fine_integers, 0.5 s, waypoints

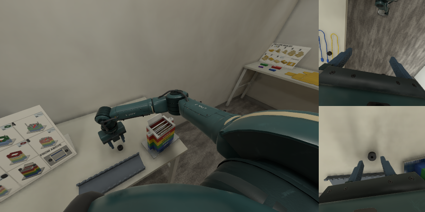R 482 -22 58, 0 -1 -100, 10 -99 1, 50. L 131 459 227, 0 0 -100, -100 0 0, 110. Base. Head -32 40. Camera 101 -45 577, 65 -41 -64, -53 -85 0
48162,-2223,5780,31315,1621,12,4970,13143,45893,22725,-22152,22251,-12,11000,0,0,0,-5634,6982

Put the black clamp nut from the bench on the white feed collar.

48175,-2373,1770,31316,1622,10,4970,13144,45894,22725,-22153,22250,-12,11000,3,6,2,-5640,6982
